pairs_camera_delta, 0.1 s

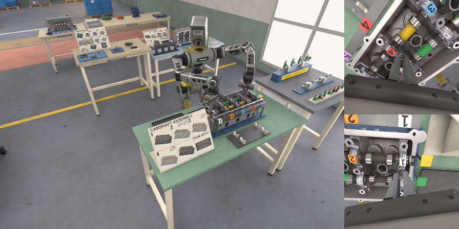R 290 -58 1425, 2 78 62, -72 45 -53, 9. L 576 -155 1537, 3 78 62, -84 -31 44, 9. Base. Camera 1042, -3 -78 -62

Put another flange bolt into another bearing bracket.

R: position x=+0 y=+3 z=+2 rotation rx=+0.0 ry=+0.1 rz=+0.1 grip=-8 | L: position x=+0 y=+1 z=+2 rotation rx=+0.3 ry=+0.0 rz=+0.2 grip=-9 | base forward=+0 left=+0 turn_left=+0.0
